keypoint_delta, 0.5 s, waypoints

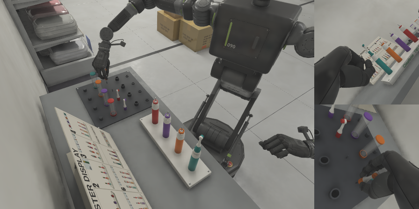R -274 689 886, 0 100 0, -30 0 -96, 6, tips 15 35 124, 24 57 126, 6 56 125, -10 42 56, -22 42 51. L 386 623 373, -79 61 -11, 62 77 -15, 0, tips 35 -65 102, 21 -42 64, 6 -40 64, -10 -38 59, -22 -37 55. Base. Camera 741, 1 72 70, 100 -2 0

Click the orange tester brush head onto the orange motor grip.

R502429497499499494503499506t501509497i498495498m500495498r500500501l500500500 L500500500t500500499m500500500r500500500l500500500 B500500500
